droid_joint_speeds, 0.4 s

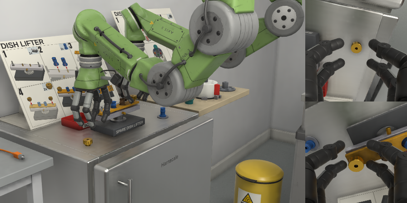R joints -13 -6 49 69 121 146 69, 493 -107 92, 0 0 -100, 44 90 0, 32, tips 18 -24 147, 18 24 146, -18 24 146, -18 -24 146. L joints -11 -2 32 85 114 155 39, 479 122 80, 0 0 -100, -7 100 0, 37, tips 18 26 146, 18 -26 146, -18 -27 146, -18 26 147. Torso joints 791. Base. Camera -214 927 422, 51 -82 -27, -85 -53 1

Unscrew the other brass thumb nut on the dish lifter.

[0.00, 0.00, 0.01, -0.01, -0.01, 0.01, 0.01, 0.83, 0.000, 0.013, 0.000, 0.000, -0.013, 0.000, 0.000, -0.009, 0.000, 0.000, 0.012, 0.000, 0.00, 0.00, 0.00, 0.00, 0.00, 0.00, 0.00, 0.71, 0.000, 0.000, 0.000, 0.000, 0.000, 0.000, 0.000, 0.000, 0.000, 0.000, 0.000, 0.000, 0.000, 0.000, 0.000, 0.000]
